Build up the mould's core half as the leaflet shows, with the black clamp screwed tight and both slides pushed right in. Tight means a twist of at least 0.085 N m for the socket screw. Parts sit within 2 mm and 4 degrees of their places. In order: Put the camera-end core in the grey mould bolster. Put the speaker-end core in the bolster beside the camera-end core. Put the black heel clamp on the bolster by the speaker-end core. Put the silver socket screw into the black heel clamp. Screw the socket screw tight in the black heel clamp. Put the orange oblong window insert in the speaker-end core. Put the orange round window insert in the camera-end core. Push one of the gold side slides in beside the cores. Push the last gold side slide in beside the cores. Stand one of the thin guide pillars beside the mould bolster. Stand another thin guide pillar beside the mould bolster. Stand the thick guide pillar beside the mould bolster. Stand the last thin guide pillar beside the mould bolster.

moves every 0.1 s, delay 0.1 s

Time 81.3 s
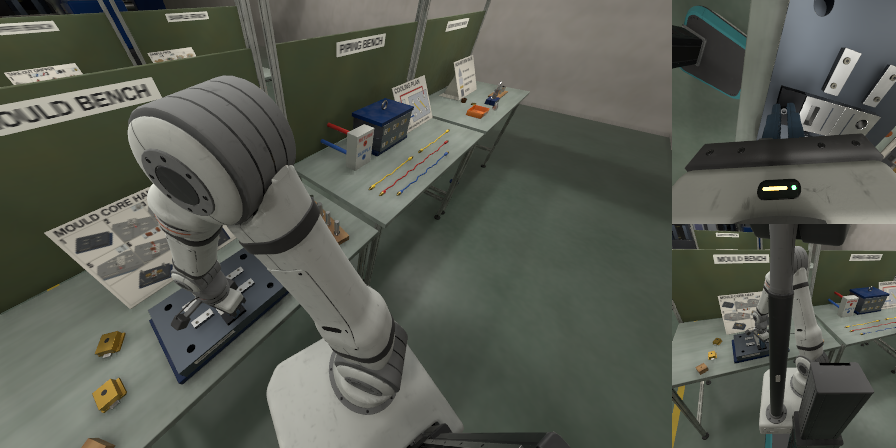C547 R426657315499600501411498545008e475522296 E471547

R500500500500557500500
R500500500500557501500
R500500500500557501500
R500500500500557501500
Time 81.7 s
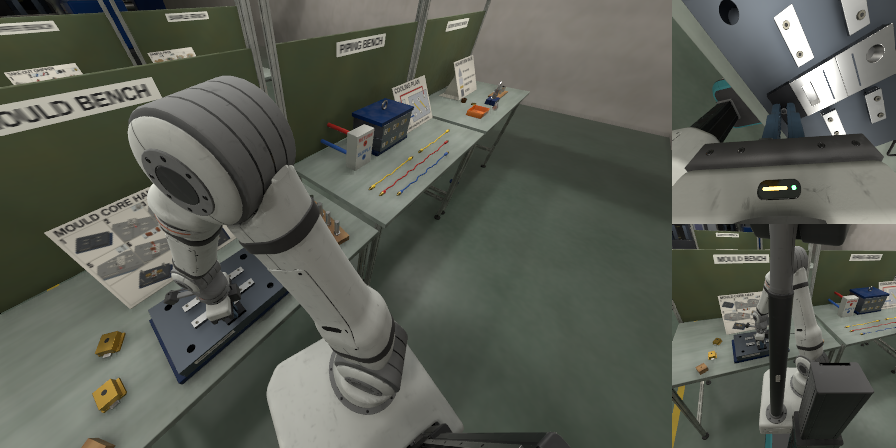C547 R426657315499600501473498596008e475522296 E471547

R500500500499557500500
R500500500499557500500
R500500500500557500500
R500500500500557501500
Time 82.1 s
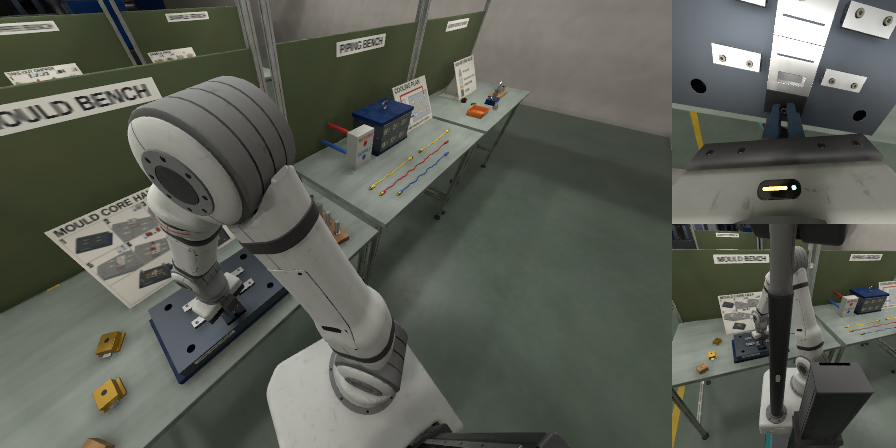C547 R426657315499600501554499584008e475522296 E471547

R500500500500557501500
R500500501500557501500
R500500501499557501500
R500500501499557501500
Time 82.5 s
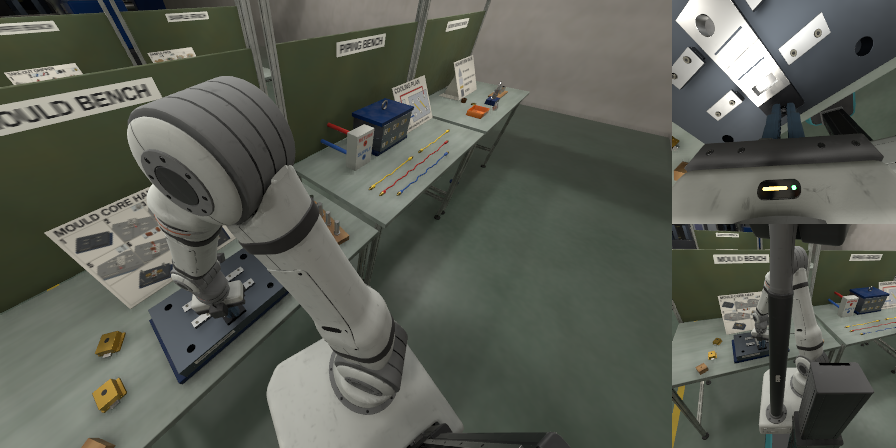C547 R426657315499600501599501517008e475522296 E471547

R500500501500557500500
R500500501500557500500
R500500501500557501500
R500500501500557501500
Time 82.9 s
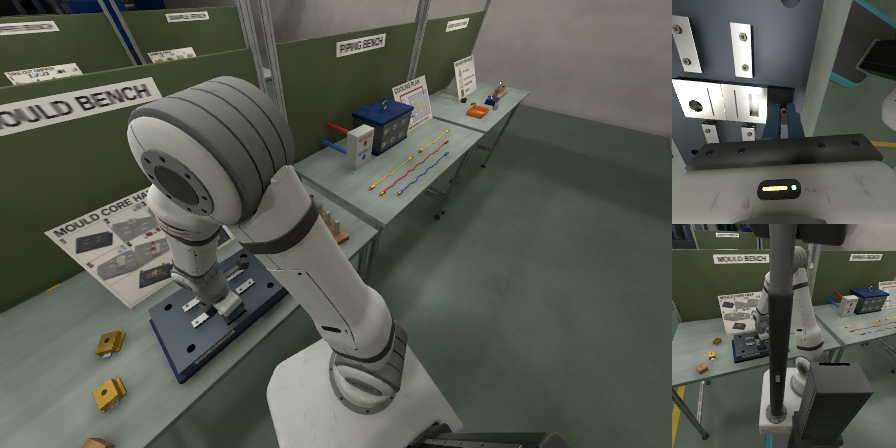C547 R426657315499600501579501438008e475522296 E471547

R500500500500557500500
R500500500500557500500
R500500500500553501500
R500500500500534501500
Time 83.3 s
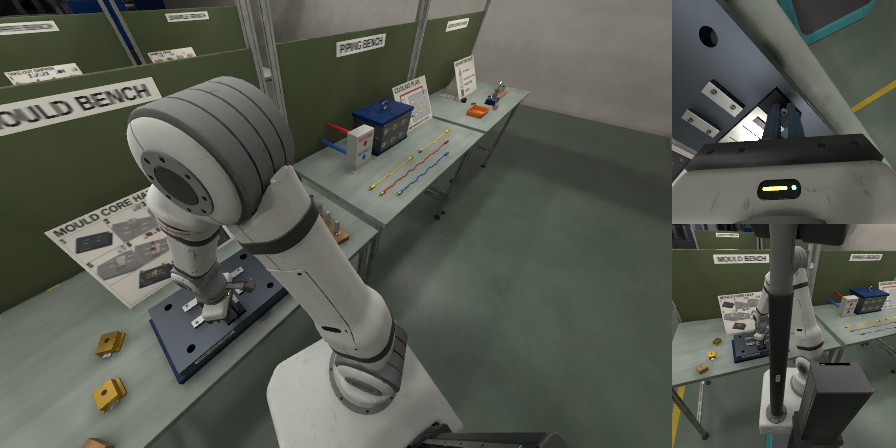C547 R426657315499600501507501400008e475522296 E471547

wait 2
R500500500500500500500
hold
R500500500500500500510
R500500500500500500507
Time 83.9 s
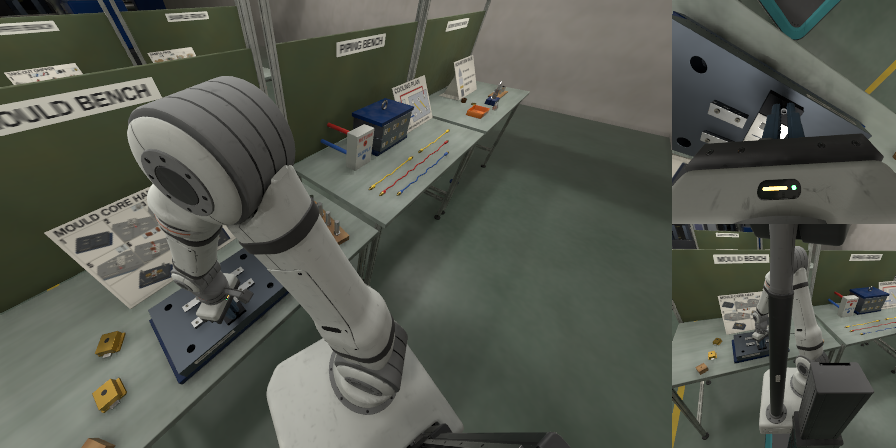C547 R426657315499600501487501401008e475522296 E471547

hold
hold
R501500500500496500500
R501500500500477500500
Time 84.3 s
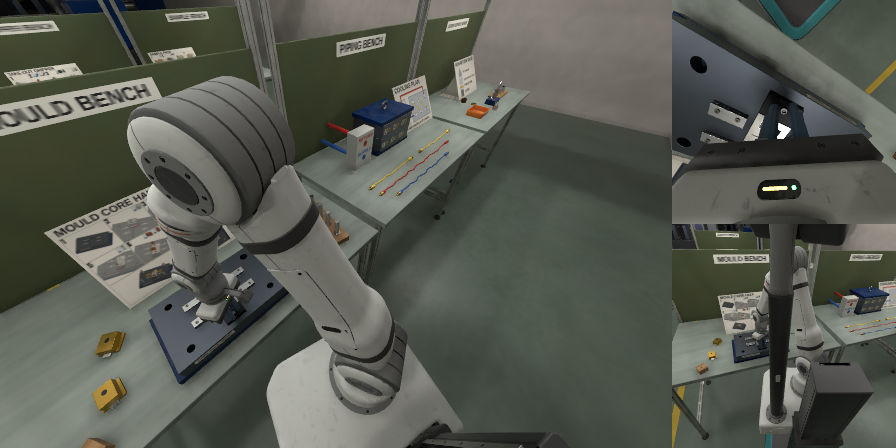C547 R426657315499600501487501401015e475522296 E471547

R500500500500456500500
R500499500500445499500
R500499500501443499500
R500500500500443500500
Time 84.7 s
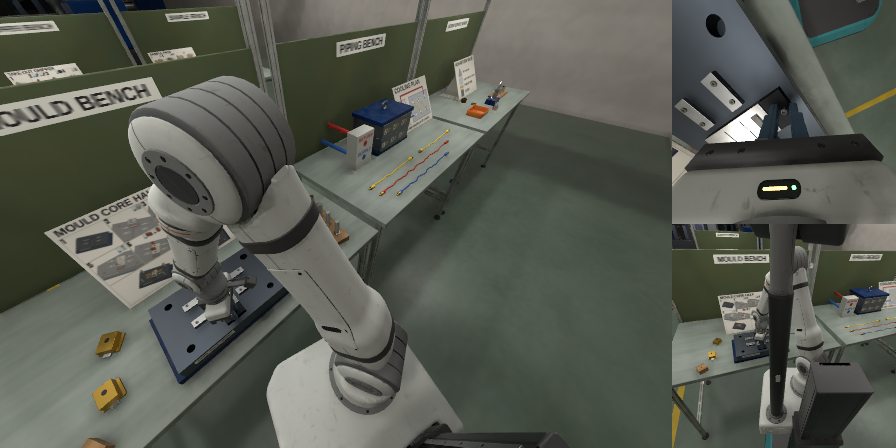C547 R426657315499600501539501408015e475522296 E471547

R500500500500443500500
R500500500500443500500
R500500500501443499500
R500500500501443499500
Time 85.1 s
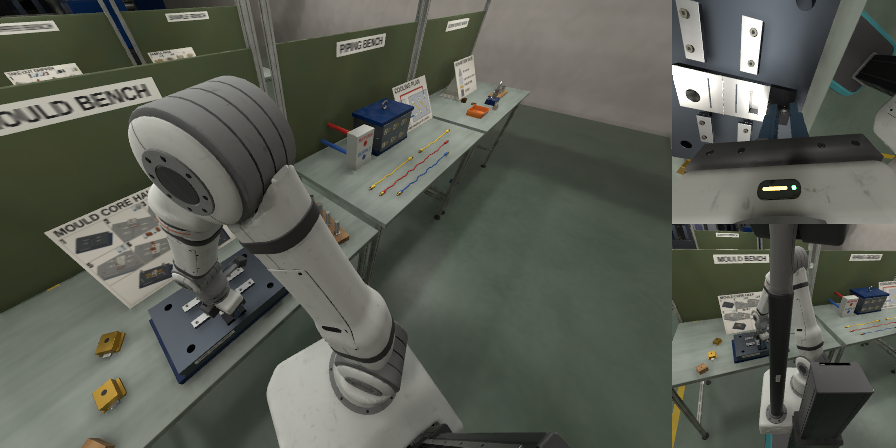C547 R426657315499600501595502468015e475522296 E471547

R500500500500443500500
R500500500500443500500
R500500500500443499500
R500500500501443499500
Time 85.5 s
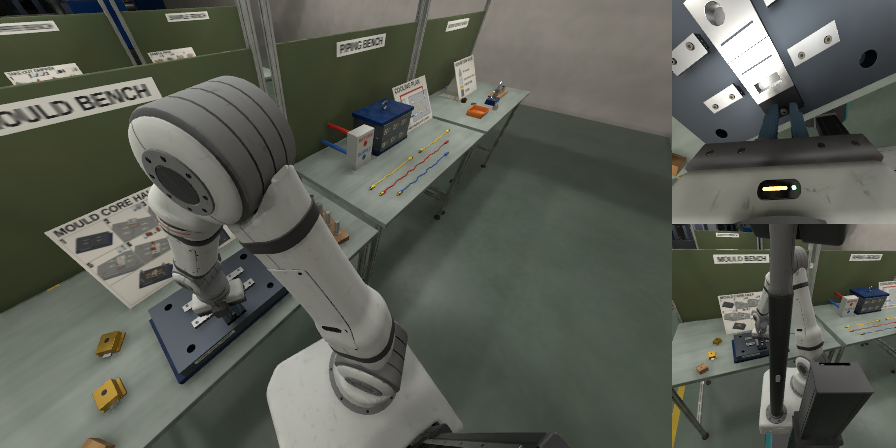C547 R426657315499600501587501549015e475522296 E471547

R500500500500443500500
R501499500500443500500
R500499500501443500500
R500500500501443499500
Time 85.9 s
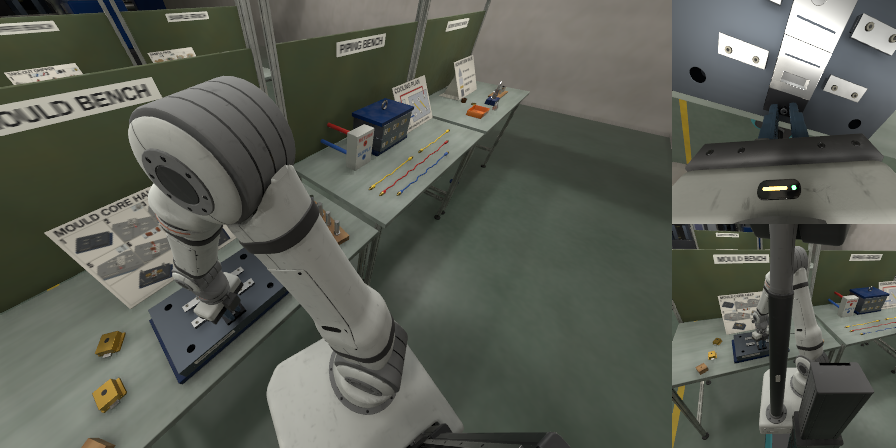C547 R426657315499600501523499597015e475522296 E471547

R500500500501443499500
R500500500500443500500
R500500500500443500500
R500500500501443499500
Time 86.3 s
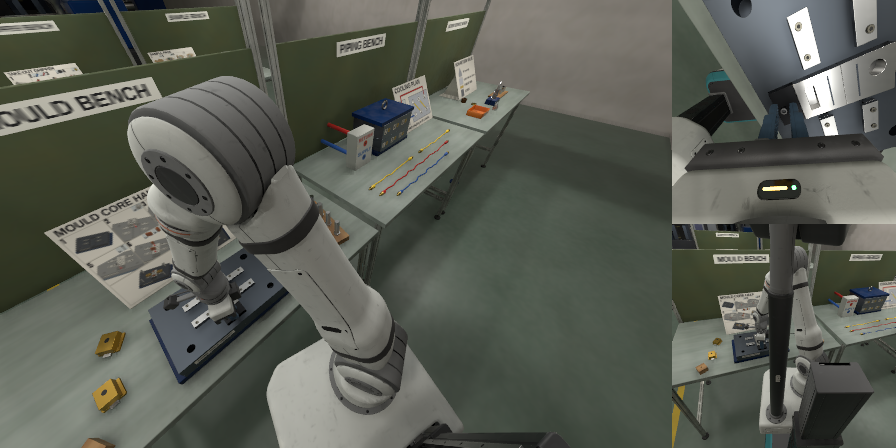C547 R426657315499600501443498582015e475522296 E471547

R500500500501443499500
R500500500500443500500
R500500500500443500500
R500499500500443500500
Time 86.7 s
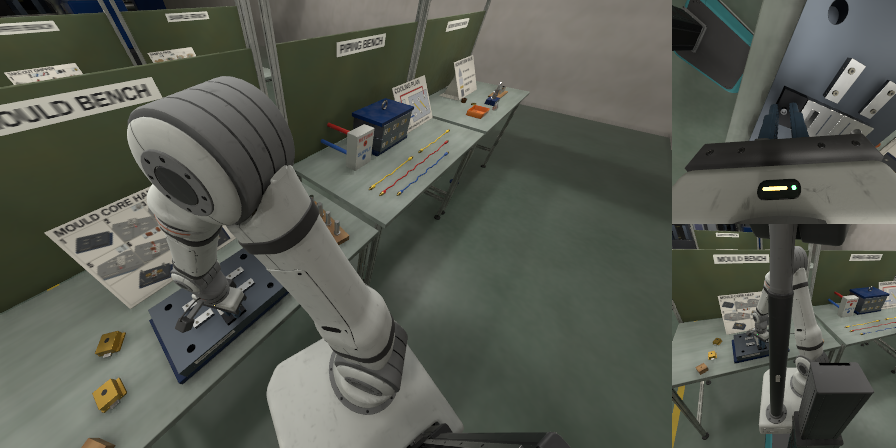C547 R426657315499600501401499513015e475522296 E471547

R500499500501443500500
R500500500501443500500
R500500500500447499500
R500500500500466499500
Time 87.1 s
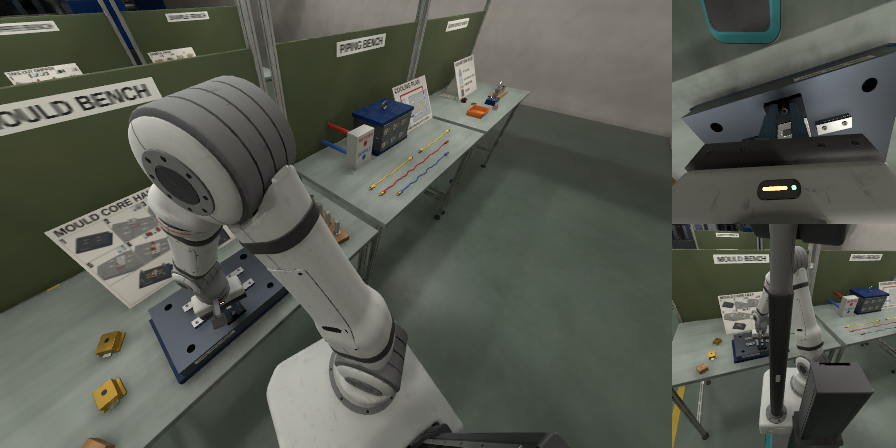C547 R426657315499600501424500435015e475522296 E471547

hold
hold
hold
R500500500500500500485
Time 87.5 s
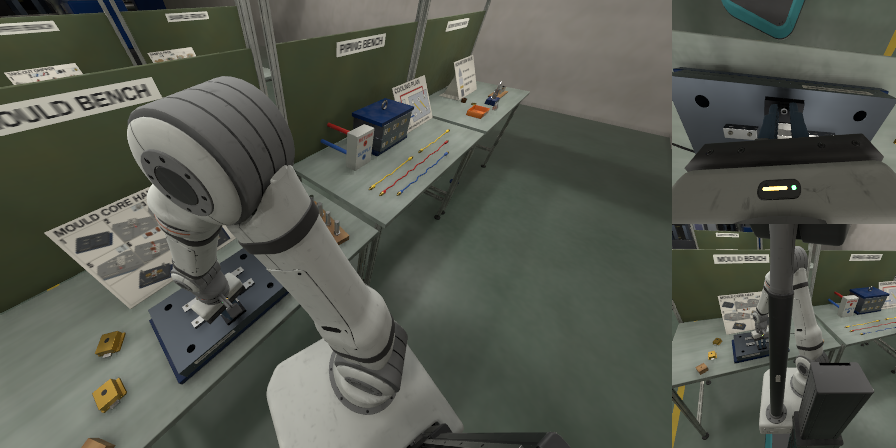C547 R426657315499600501447501415015e475522296 E471547

hold
hold
hold
hold
hold
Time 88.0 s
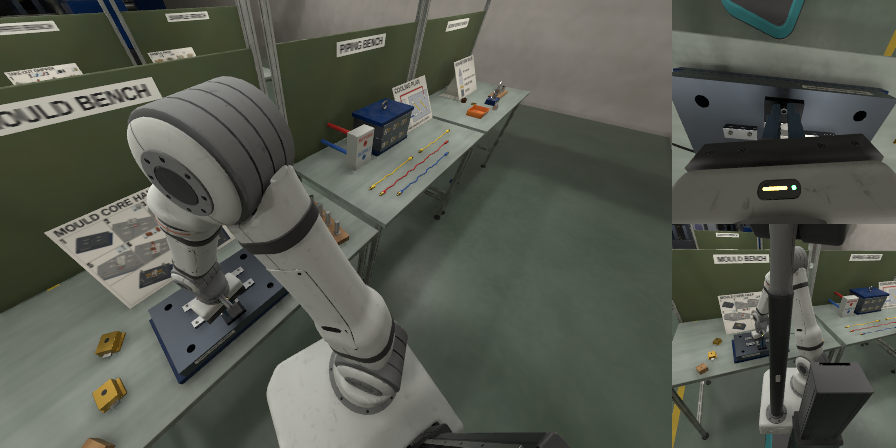C547 R426657315499600501447501415009e475522296 E471547

R500500500500504500500
R501500501500523501500
R501500501500544501500
R501500501500555500500
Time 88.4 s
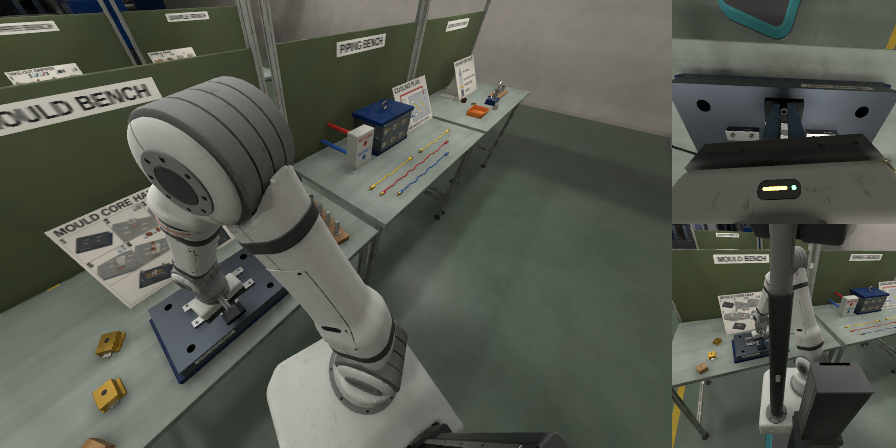C547 R426657315499600501436500423008e475522296 E471547

R501500501499557500500
R501500501499557500500
R501500501500558500500
R501500501500558500500
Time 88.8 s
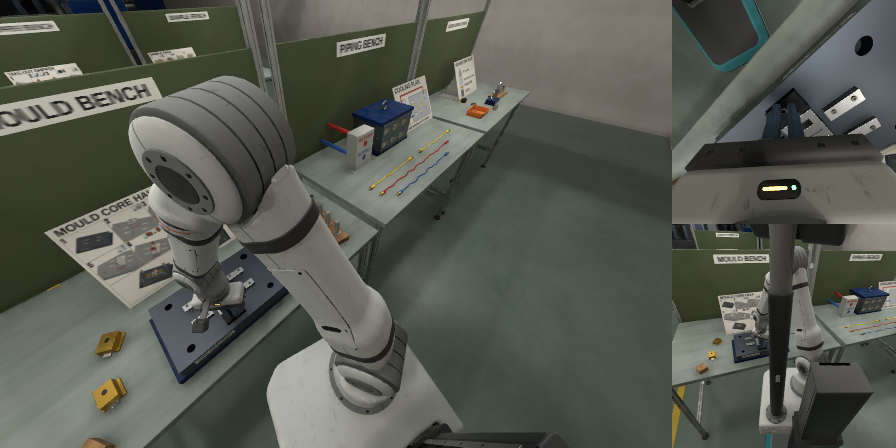C547 R426657315499600501400499493008e475522296 E471547

R501500501500557500500
R501500501500557500500
R501500501500558500500
R501500501500558500500
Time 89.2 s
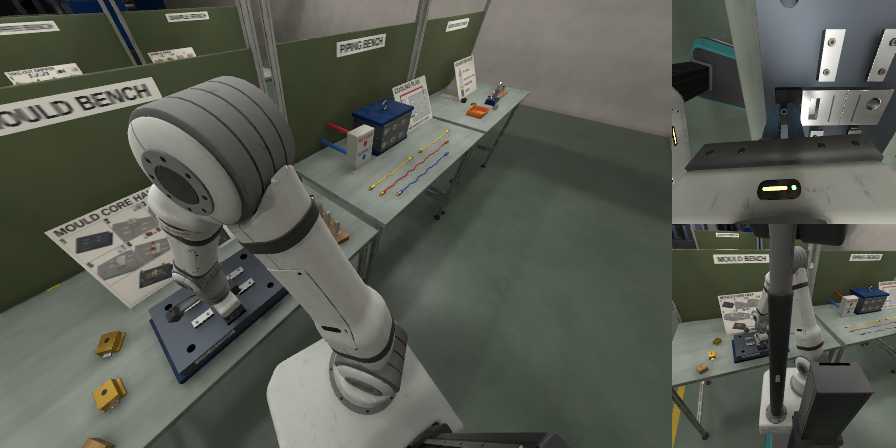C547 R426658315499600501428498570008e475522296 E471547

R501500501500557501500
R501500501500557501500
R501500501499557500500
R501500501499557500500
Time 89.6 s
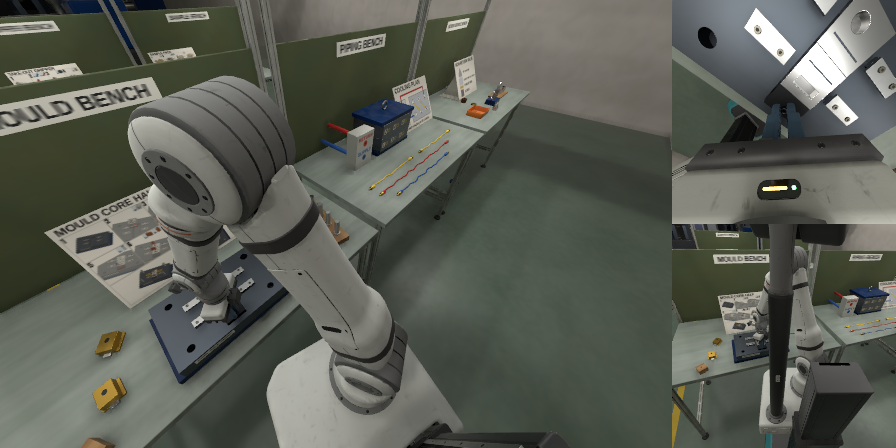C547 R426658315499600502504499600008e475522296 E471547

R501500501500558500500
R501500501500558500500
R501500501500557500500
R501500501500557501500
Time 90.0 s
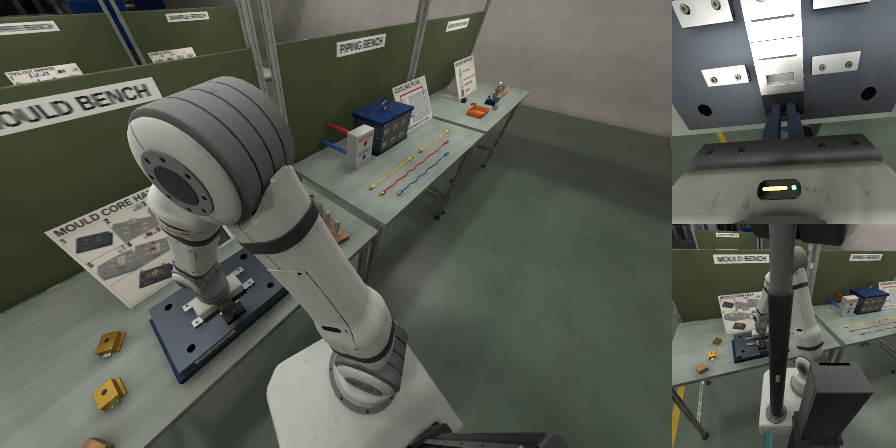C547 R426658315499600501577500564008e475522296 E471547

R501500501500557501500
R501500501500558501500
R501500501499558500500
R501500501499557500500
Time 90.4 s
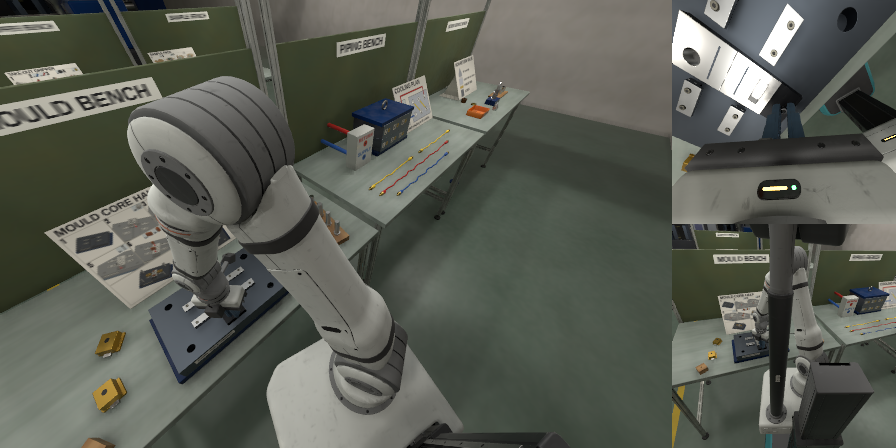C547 R426658315499600501599501486008e475522296 E471547

R501500501500557500500
R501500501500557500500
R501500501500558500500
R501500501500558500500
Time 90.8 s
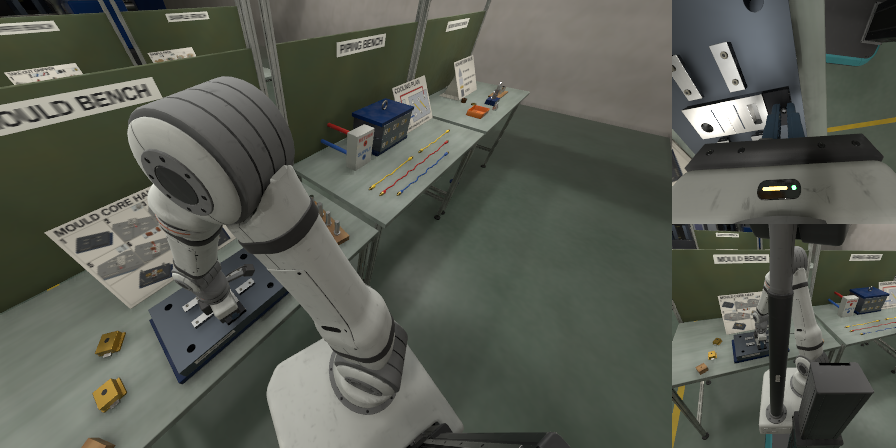C547 R426658315499600501557501418008e475522296 E471547

R501500501500554500500
R501500501500534500500
R501500501500513500500
hold
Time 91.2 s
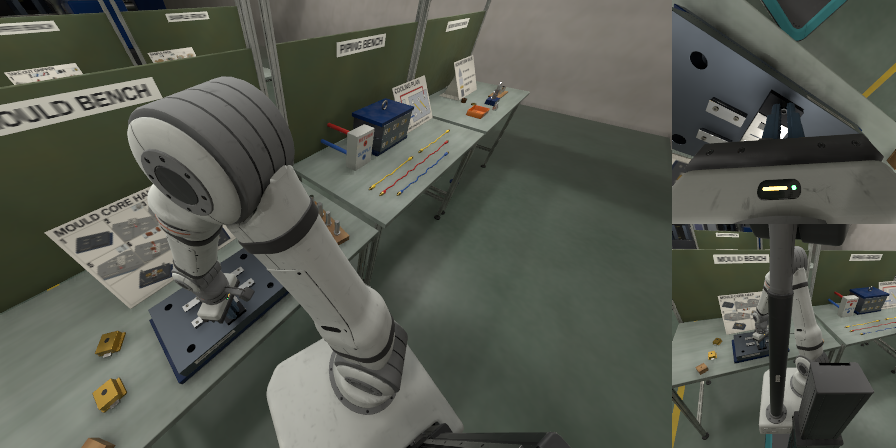C547 R426658315499600501490501401008e475522296 E471547

hold
R501500501500500500510
R501500501500500500507
hold
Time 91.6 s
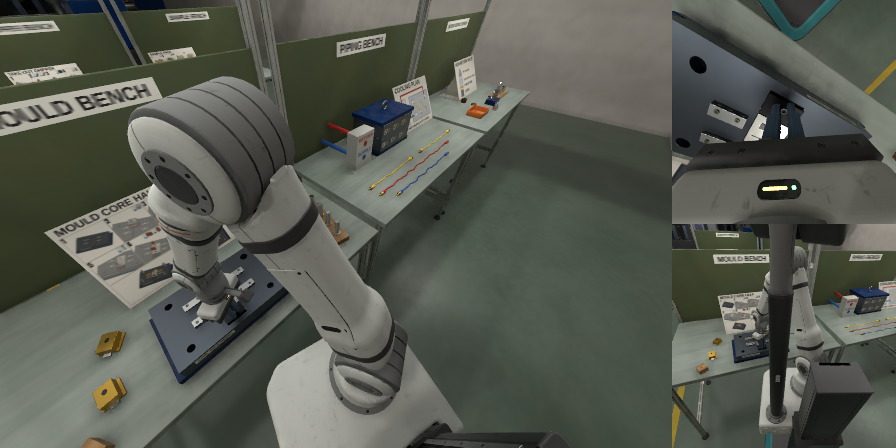C547 R426658315499600501487501401012e475522296 E471547

hold
R500500500500496500500
R500500500500477500500
R500500500501456500500
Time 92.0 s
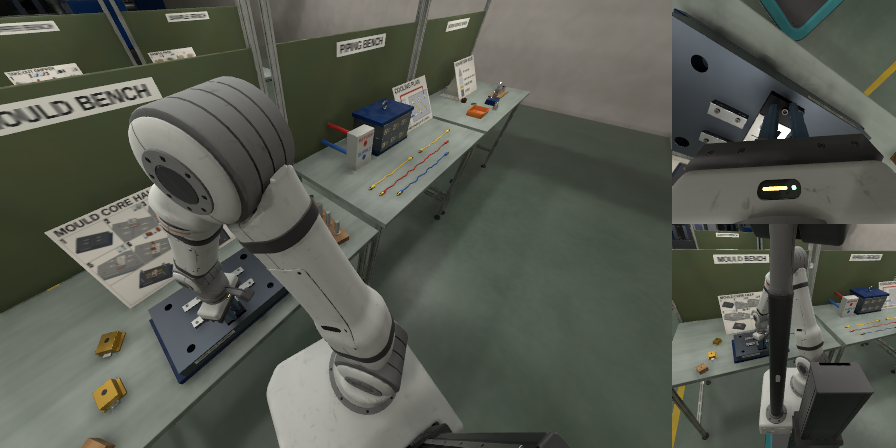C547 R426658315499600501493501400015e475522296 E471547

R500500499501445500500
R500500499500443500500
R500500500500443499500
R500500501501443499500
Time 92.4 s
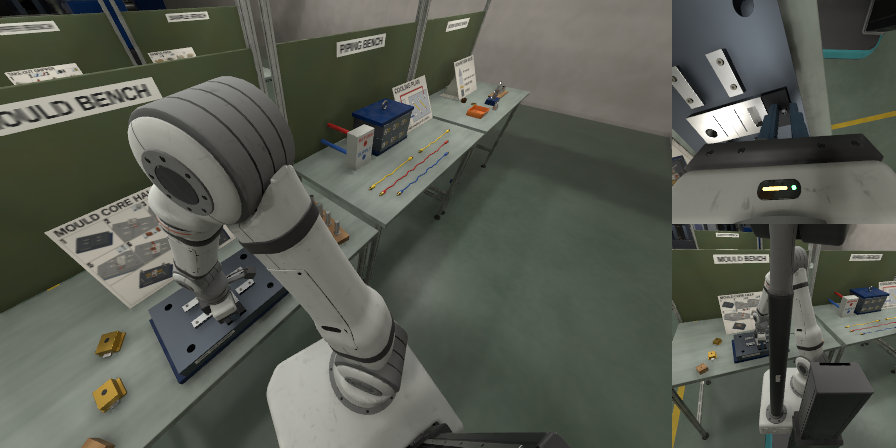C547 R426658315499600501566502425015e475522296 E471547

R500500500501443500500
R500500500500443500500
R500500500500443499500
R500500500500443499500
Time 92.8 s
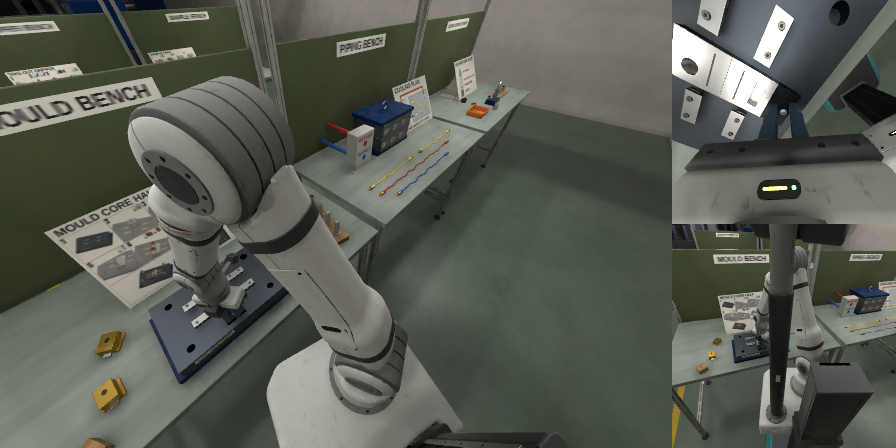C547 R426658315499600501600501499015e475522296 E471547

R500500500500443500500
R500500500500443500500
R500500500501443500500
R500500500501443499500
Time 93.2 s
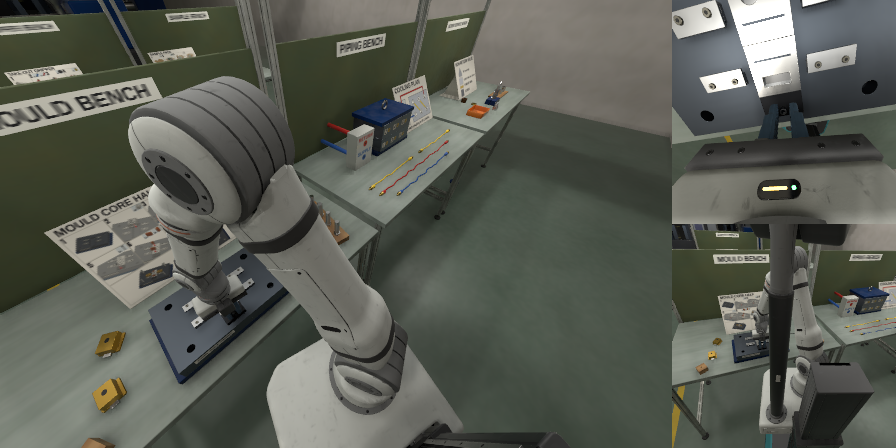C547 R426658315499600501568500573015e475522296 E471547

R500500500501444499500
R500500500500443500500
R501500500500443500500
R501500500501443500500
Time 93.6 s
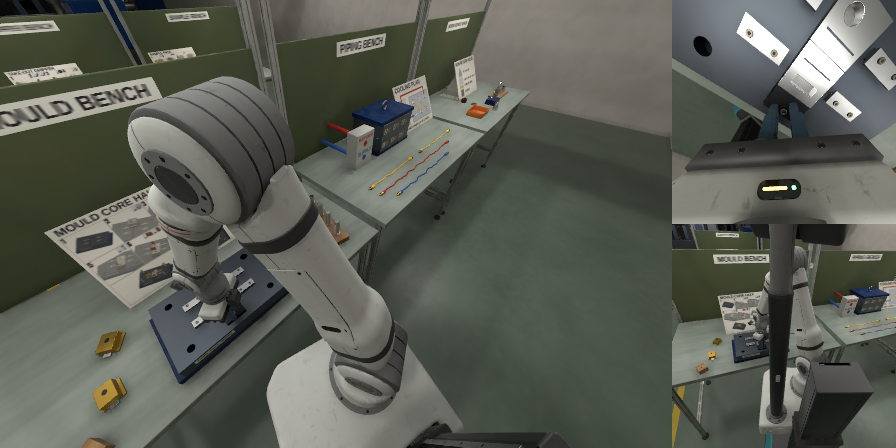C547 R426658315499600501492499600015e475522296 E471547

R500500500501443499500
R500500500501443499500
R500500501500443499500
R500500500500443500500
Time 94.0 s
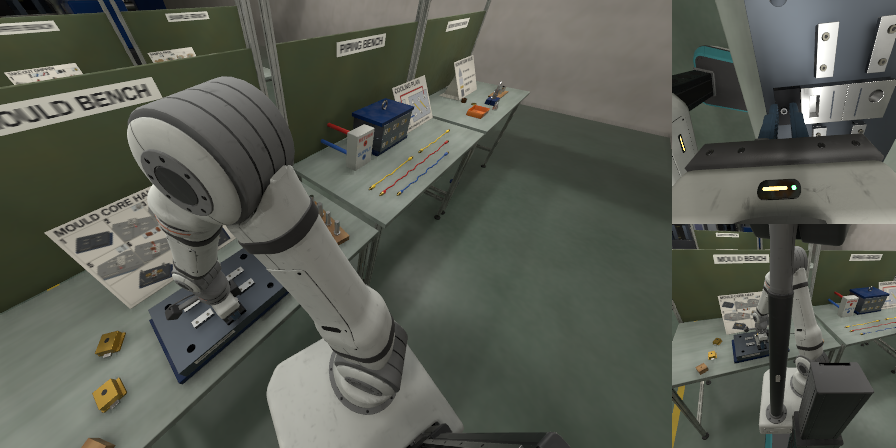C547 R426658315499600501421498561015e475522296 E471547

R500500500500443500500
R500500500501443500500
R500500500501444500500
R500500500500444500500
